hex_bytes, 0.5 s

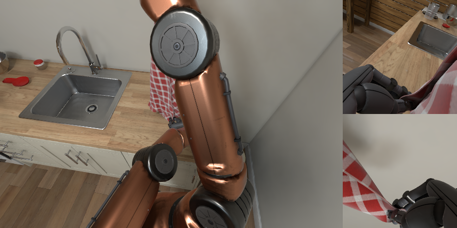R -7 39 559, 95 24 19, -20 0 98, 0, tips 13 38 103, 19 43 106, 4 36 104, -11 38 102. L 2 645 468, -29 46 84, 85 -27 45, 0, tips 12 -31 106, 19 -43 106, 4 -39 106, -10 -38 102. Head -36 52. Camera 750, 0 79 61, 100 0 0

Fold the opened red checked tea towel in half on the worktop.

800800800800800800FEB800800800800800800800800800800800800800800800800800800FE183274973B7EC87E79A8118417CA800800800800800
